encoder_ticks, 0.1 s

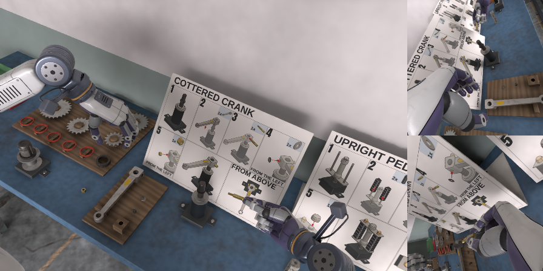R joints 59 63 -68 104 121 -29 73, 568 -141 149, -1 100 0, 77 1 -64, 0, tips 15 38 124, 16 57 125, 7 45 62, -10 43 56, -22 42 50. L joints 69 57 -47 107 97 -81 -18, 511 216 195, 0 0 -100, -44 90 0, 49, tips 15 -15 125, 21 -79 125, 4 -79 125, -12 -80 122, -27 -81 109. Torso joints 628. Base. Camera 109 -196 775, 66 28 -70, 48 -87 10
2715,2769,1274,3233,3423,1717,2879,0,15,38,124,16,57,125,7,45,62,-10,43,56,-22,42,50,2828,2696,1510,3263,3150,1121,1846,49,15,-15,125,21,-79,125,4,-79,125,-12,-80,122,-27,-81,109,628,0,0,2048

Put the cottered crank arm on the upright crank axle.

2715,2769,1274,3233,3423,1717,2878,0,16,48,121,17,47,122,7,45,62,-11,43,56,-22,42,50,2786,2675,1501,3241,3173,1126,1723,50,15,-14,125,21,-79,125,4,-79,125,-12,-80,122,-27,-81,109,628,0,0,2048
